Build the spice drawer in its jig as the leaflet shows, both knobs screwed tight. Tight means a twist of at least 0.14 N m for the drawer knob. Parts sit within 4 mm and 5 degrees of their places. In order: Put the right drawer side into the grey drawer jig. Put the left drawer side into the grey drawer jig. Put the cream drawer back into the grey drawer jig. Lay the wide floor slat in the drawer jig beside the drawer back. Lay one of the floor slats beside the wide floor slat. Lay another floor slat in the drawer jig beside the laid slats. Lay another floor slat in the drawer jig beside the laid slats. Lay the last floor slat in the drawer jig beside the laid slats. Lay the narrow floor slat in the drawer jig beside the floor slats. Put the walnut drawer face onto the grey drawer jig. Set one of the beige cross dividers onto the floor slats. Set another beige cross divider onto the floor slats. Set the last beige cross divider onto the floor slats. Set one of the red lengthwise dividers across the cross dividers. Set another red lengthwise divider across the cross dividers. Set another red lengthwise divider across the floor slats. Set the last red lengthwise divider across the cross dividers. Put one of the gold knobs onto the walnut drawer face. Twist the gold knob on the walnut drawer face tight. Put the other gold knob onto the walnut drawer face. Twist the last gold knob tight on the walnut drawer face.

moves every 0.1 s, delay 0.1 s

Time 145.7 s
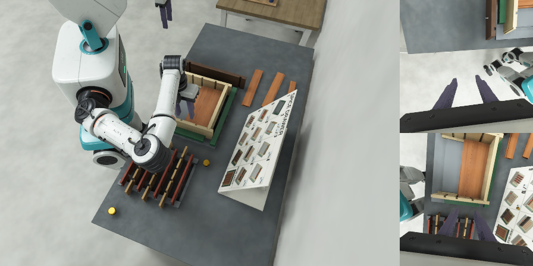C560 R491708390509600498593491464048e472647317 L461708535499600499473498404056e397667562

R492496466500500504500
R494497472500500504500
R496497478500500503500
R497498485500500502500
R498499490500500502500
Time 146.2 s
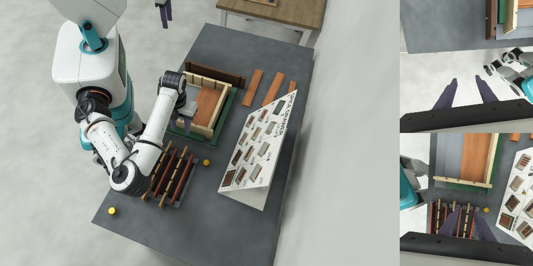C560 R487706373502600500593498464048e459654304 L461708535499600499473498404056e397667562

R499500495
hold
hold
hold
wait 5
B500500498
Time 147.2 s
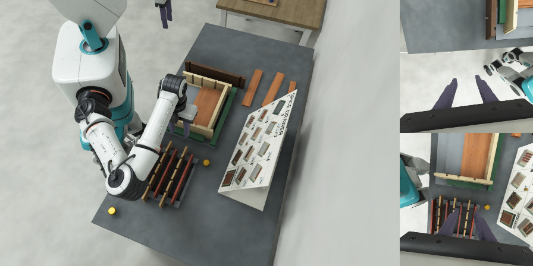C560 R487706370500600500593500464048e458655302 L461708535499600499473499404056e397667562

B500500493
B500500488
B499500483
B499500478
R500500499 B499500472
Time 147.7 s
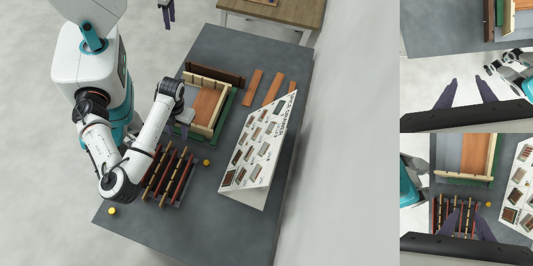C560 R484706366500600500592500460048e453655300 L466708532499600499469499405056e401667562

B499500468
L501500499 B499500463
B499500458
B498500454
B498500450
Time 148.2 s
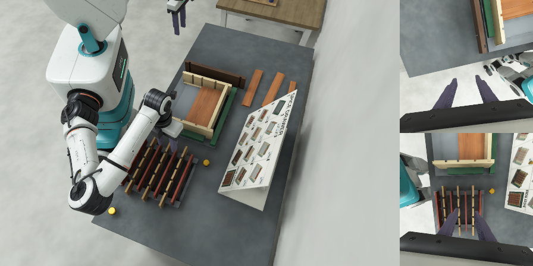C560 R475706354500600500585500448048e436655293 L480708521499600499456499410056e419667560

R499500500 B498500445
B498500441
B498500438
B498500434
B498501431
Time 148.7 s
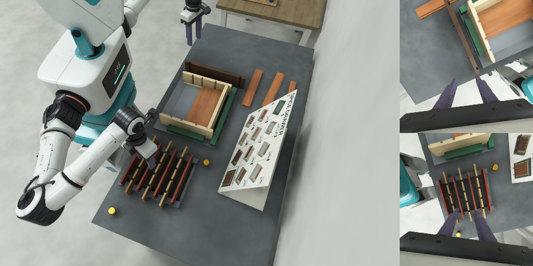C560 R456706338500600500572500430048e406655287 L498708500499600499437498422056e446667552

L501500499 B498501428
B498500425
R499500499500501500500 B497500423
R499500499 B497500421
B497500419
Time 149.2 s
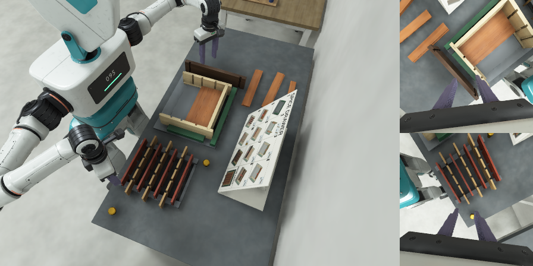C560 R428706323500600500548500413048e367655289 L514708467498600500418498443056e478667532

B498500417
B498500416
B497500415
B497500414
B497501414
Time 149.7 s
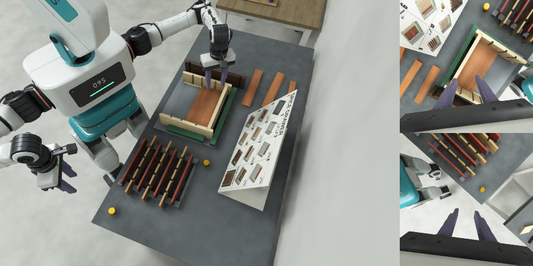C560 R390706318500600500515500401048e317655309 L520708423498600500403498475056e511667492

B497501414
B497500414
B498500415
B498500416
B497500417
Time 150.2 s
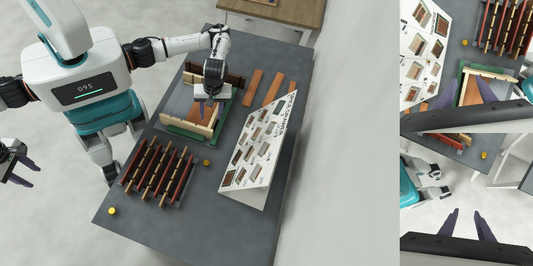C560 R358706323500600500486500401048e288655333 L513708386498600501400498504056e524667460

B497500419
B497500421
B498500423
B498500425
B498500428
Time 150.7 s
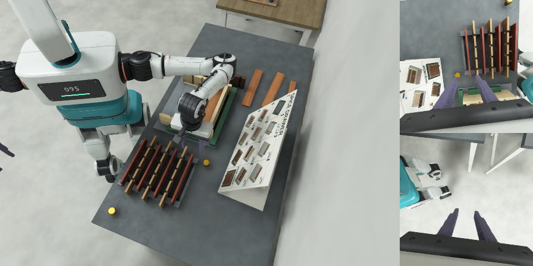C560 R328706339500600500457500410048e264655369 L495708352499600501406498534056e527667418

B497500431
B497501434
B498501437
B499500441
L500500500 B499500446
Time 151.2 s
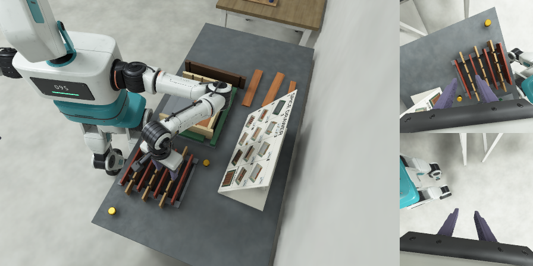C560 R307706360500600500434500425048e253655410 L471708327499600501419498558056e518667378

B498500450
L501500501 B498500454
B498500458
R500500499 B499500463
B499500468
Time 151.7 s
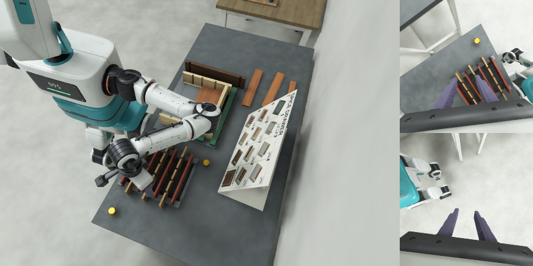C560 R297706374500600500423500436048e252655431 L454708317499600501429499570056e510667362

R501500499500499500500 L501500500 B499500473
B499500478
B500500483
B500500488
B500500493
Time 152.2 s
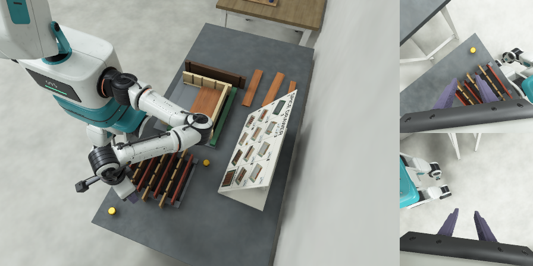C560 R293706382500600500418500443048e253655444 L444708312499600501435499576056e503667351

B499500497
B494500500
B485500500
B475500500
L501499502 B467500500
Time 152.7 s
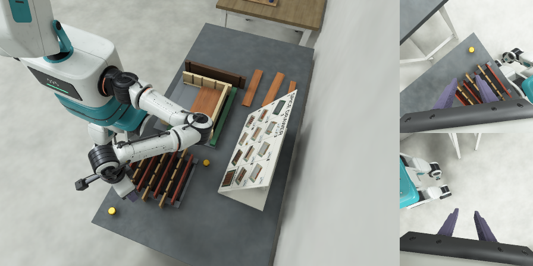C560 R294706387500600500418500443048e254655448 L445708315499600502436498577056e504667352

B460500500
B453500499
B446500499
B441500499
B437500500
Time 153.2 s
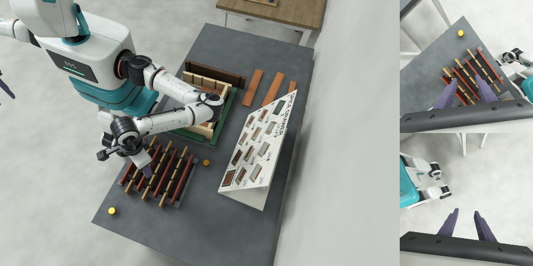C560 R305706410500600500418500443048e264655469 L455708338499600501436498577056e513667373

B434500500
B432500499
B431500499
B430500499
B431500500
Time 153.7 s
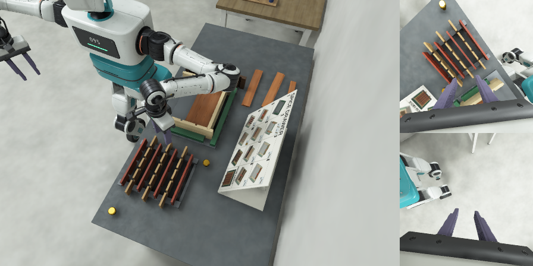C560 R320706443500600500417500444048e279655503 L471708371499600501436499577056e528667405

B434500500
B438500500
B443500499
B448500499
B454500499
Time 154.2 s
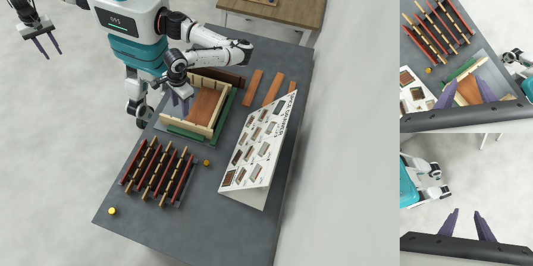C560 R335706475500600500417500444048e294655535 L485708402499600501436499577056e543667437

B461500500
B469500500
B477500500
B486500500
B494500500
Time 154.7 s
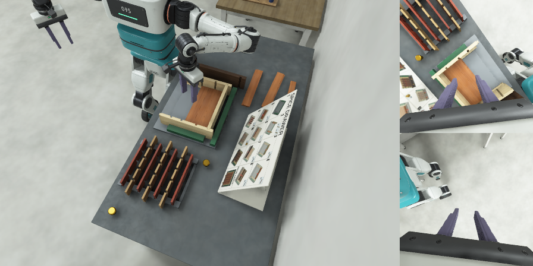C560 R343706492500600500417500444048e303655554 L493708419499600501436499577056e552667456

B499500501
B501500503
B500500505
B500500507
B499500509
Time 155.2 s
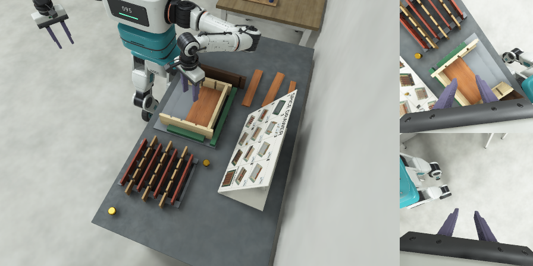C560 R343706490500600500418500443048e303655553 L494708419499600501436499576056e553667457

B499500510
B500500512
R500500500 B500500513
B500500515
B500500516
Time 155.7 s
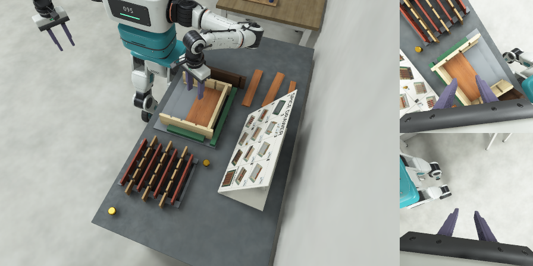C560 R345706486500600500420500439048e303655547 L499708422499600501432499574056e556667462

B500500516
B500500516
B500500517
B500500518
B500500517
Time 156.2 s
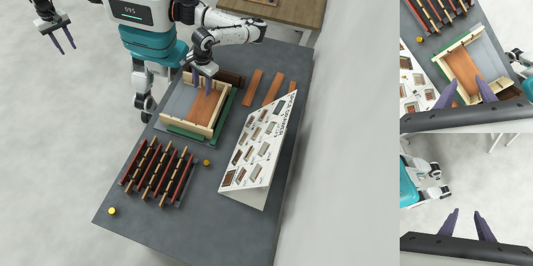C560 R349706480500600500424500434048e302655539 L507708426499600501428499569056e561667469

B500500516
B500500516
B500500515
B500500513
B500500512
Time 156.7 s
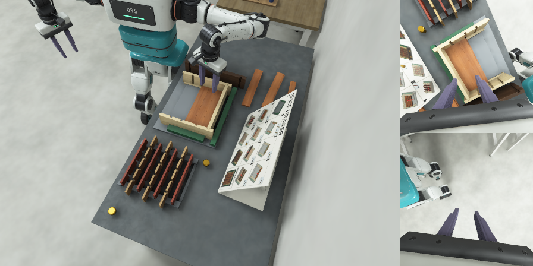C560 R352706475500600500429500430048e303655530 L513708430499600501424499565056e565667477

B500500511
B500500509
B500500507
B500500505
B500500503
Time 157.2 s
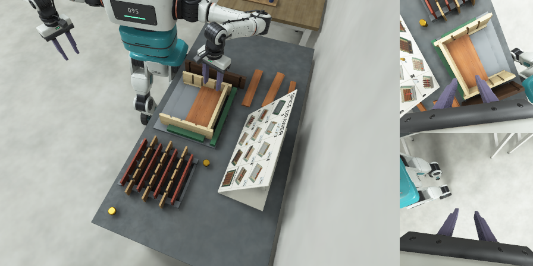C560 R355706472500600500431500428048e303655525 L517708433499600501421499562056e567667482

hold
hold
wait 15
Re501504499 L501500501e500506499
L506501503500499500500
L514502507500498500500
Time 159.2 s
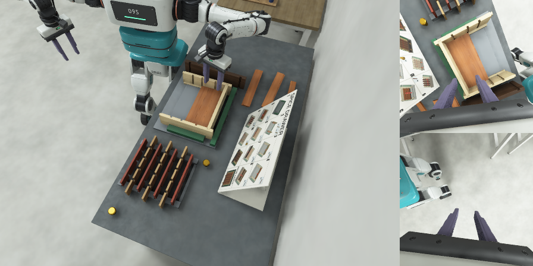C560 R355706472500600500431500427048e303656524 L518708434499600501421499561056e567669483

L523503513500497500500
L530506519500496500500
L536507521500495500500
L540508522500494500500
L541509524500494500500
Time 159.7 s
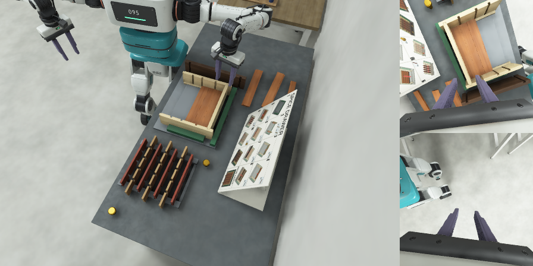C560 R355706472500600500431500427048e303656524 L533711442499600501417498555056e572671497

L540509525501494500500
Re500500500 L540509526501494499500e499493547
L540509526500494499500e495482549
L540507526500494499500e492477546
L539508524500494499500
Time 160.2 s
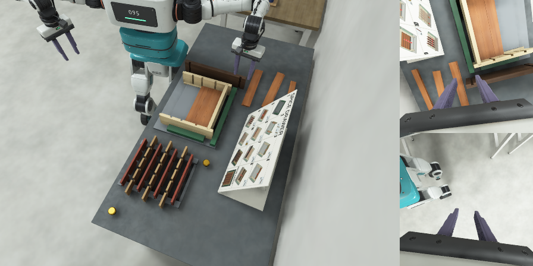C560 R355706472500600500431500427048e303657524 L555716456499600501411498545056e572669524

L537516522500494500500
L532525520500495500500
L523532514500497499500
L513535507500498499500
L505534503
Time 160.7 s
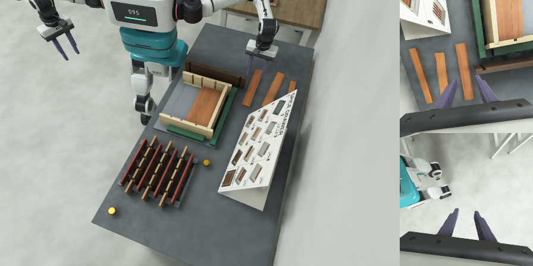C560 R355706472500600500431500427048e303656524 L571728466499600501407498538056e568665540

L501530502
L500525501
L501520501e500505501
L501515500
L501509500
